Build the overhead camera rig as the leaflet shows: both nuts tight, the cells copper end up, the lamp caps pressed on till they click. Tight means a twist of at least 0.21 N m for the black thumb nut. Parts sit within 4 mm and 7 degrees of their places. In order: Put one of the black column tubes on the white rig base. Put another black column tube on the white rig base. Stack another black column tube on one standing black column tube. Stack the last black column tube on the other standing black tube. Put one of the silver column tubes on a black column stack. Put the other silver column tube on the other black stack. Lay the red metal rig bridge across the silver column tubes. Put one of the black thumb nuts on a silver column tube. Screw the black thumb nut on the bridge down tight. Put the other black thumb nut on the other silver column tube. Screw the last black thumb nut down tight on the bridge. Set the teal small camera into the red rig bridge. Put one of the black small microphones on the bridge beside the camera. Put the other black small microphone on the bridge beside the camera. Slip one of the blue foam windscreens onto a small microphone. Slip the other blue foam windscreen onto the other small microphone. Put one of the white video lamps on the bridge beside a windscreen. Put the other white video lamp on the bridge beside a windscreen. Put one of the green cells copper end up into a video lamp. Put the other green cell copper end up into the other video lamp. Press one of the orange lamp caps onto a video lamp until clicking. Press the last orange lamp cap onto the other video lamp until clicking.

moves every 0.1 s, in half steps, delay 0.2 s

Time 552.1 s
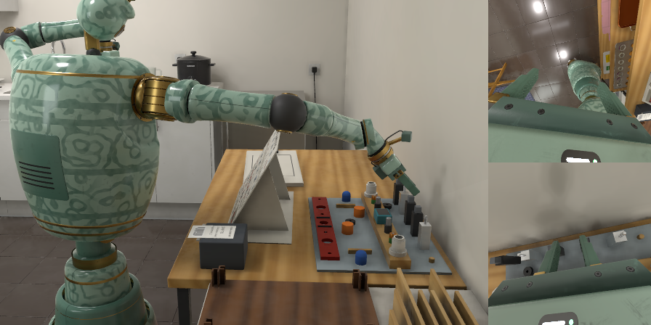C516 R616616576568573494491500400037e522552541 L375559705500600500586500449110e305515688

hold
hold
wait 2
R500500500
R500502500
hold
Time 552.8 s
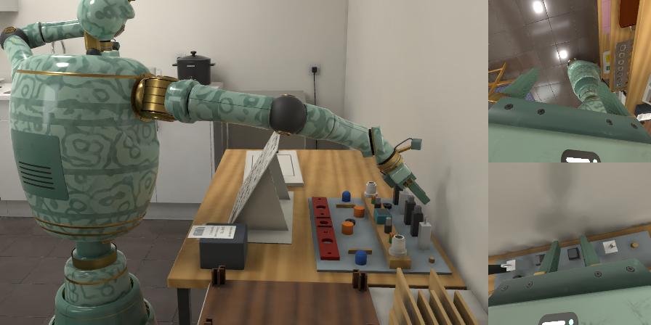C516 R619618570569572494492500400037e522553541 L374559705500600500586500449110e305515689

hold
hold
R496514499498502500500
R494532499496502499500
R496546499
R500552500
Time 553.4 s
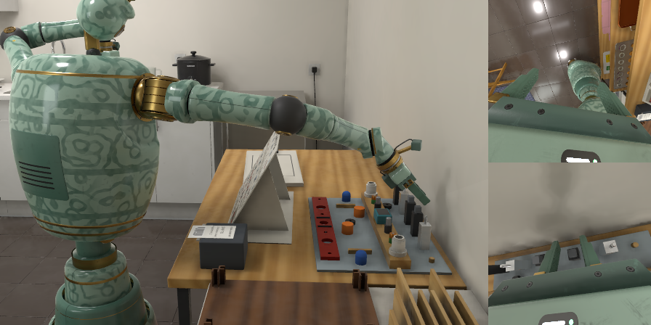C516 R619621570569572493491499400037e522554543 L374559705500600500586500449110e305515688

R500552500
R498550500
R498538500
R500526500
R500512500
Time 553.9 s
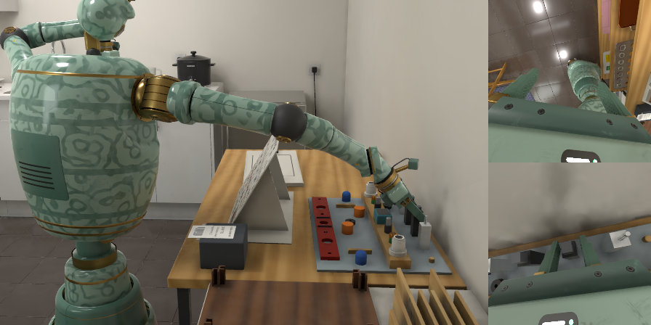C516 R619633570569572493491499400037e523559548 L375559705500600500586500449110e305515689

hold
hold
R499498498500500500463
hold
hold
